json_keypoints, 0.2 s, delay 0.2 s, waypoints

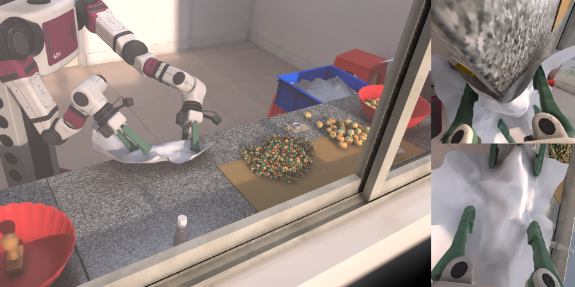R 465 -239 761, 70 2 -71, 59 -58 56, 100. L 589 -156 723, 16 -75 -64, 49 -50 72, 100. Camera 845 -1125 1433, -15 82 -56, 97 23 8
{"right": {"points": [380.8, -241.9, 846.0, 430.0, -204.1, 727.1, 500.5, -273.9, 794.6]}, "left": {"points": [569.1, -65.7, 798.9, 618.1, -186.0, 765.7, 559.6, -126.3, 679.6]}}

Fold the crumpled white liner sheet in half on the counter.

{"right": {"points": [390.4, -250.0, 832.1, 433.8, -226.5, 707.4, 503.5, -295.6, 776.3]}, "left": {"points": [569.5, -65.8, 796.5, 618.3, -185.9, 762.0, 558.4, -125.8, 677.1]}}
